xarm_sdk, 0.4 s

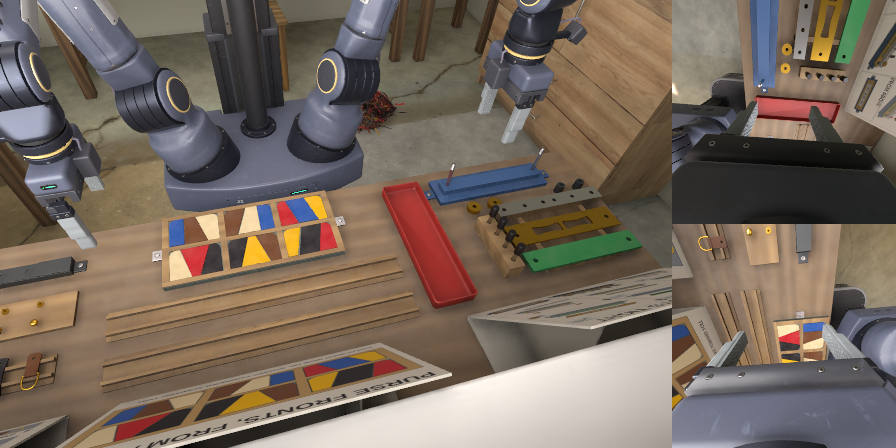R 347 -289 188, 0 0 -100, -100 1 0, 110. L 339 391 232, 0 0 -100, 100 0 0, 75. Camera 847 -46 674, -61 18 -77, 26 97 2
right.set_servo_cartesian([347.4, -288.5, 187.9, -179.9, 0.3, -90.5])
right.set_gripper_position(846)
left.set_servo_cartesian([339.2, 390.8, 232.1, -179.9, 0.0, 89.9])
left.set_gripper_position(576)

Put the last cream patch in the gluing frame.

right.set_servo_cartesian([347.5, -298.9, 209.8, -179.9, 0.1, -90.6])
left.set_servo_cartesian([339.1, 390.9, 232.1, -180.0, 0.0, 90.0])
